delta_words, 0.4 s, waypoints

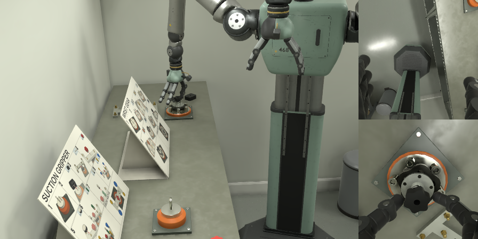R -43 737 1907, 0 100 0, -65 0 -76, 41, tips 0 -30 145, 23 98 133, 0 28 147, -23 100 132. L 267 375 1187, 0 100 0, -95 0 30, 126, tips 0 76 145, 23 -74 147, 0 -74 147, -23 -74 147. Base. Camera 826, -2 41 91, 100 5 0

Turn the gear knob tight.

R right 1 near 1 ccw 54 close 1t500500500i500504496m500501500r500504496 L right 0 B500500500
